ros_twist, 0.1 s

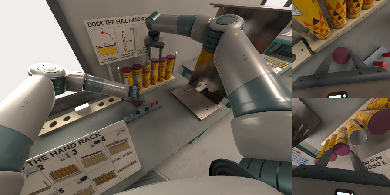R 843 -237 272, 30 -18 -94, 51 86 0, 71. L 653 -49 19, 49 -10 -87, -21 -98 0, 72. Base. Camera 135 -17 624, 66 -14 -73, -21 -98 0

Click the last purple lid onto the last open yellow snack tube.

right_twist: {linear: {x: -0.003, y: 0.000, z: -0.038}, angular: {x: -0.26, y: -0.42, z: 0.00}}
right_gripper: {position: 0.060}
left_twist: {linear: {x: -0.005, y: 0.005, z: 0.000}, angular: {x: 0.00, y: 0.00, z: 0.00}}
left_gripper: {position: 0.060}
cmd_vel: {linear: {x: 0.000, y: 0.000}, angular: {z: 0.00}}
